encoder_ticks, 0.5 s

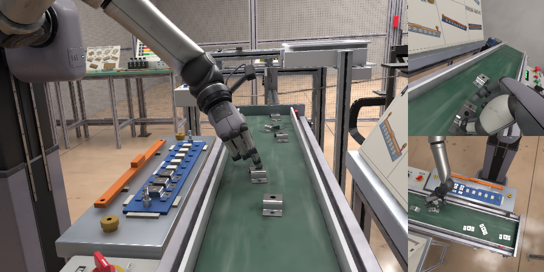R joints 116 37 26 90 59 53 -20, 600 -321 934, 46 7 -89, 15 -99 0, 21, tips 13 16 104, 13 62 105, 5 37 62, -8 34 56. Torso joints 829. Base. Camera 609 -908 1138, -16 95 -26, 99 15 -5
3364,2474,2339,3067,2724,2655,1818,21,13,16,104,13,62,105,5,37,62,-8,34,56,829,0,0,2048

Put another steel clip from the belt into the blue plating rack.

3326,2462,2341,3050,2701,2648,1856,24,13,14,105,13,64,105,6,37,62,-8,34,56,829,0,0,2048
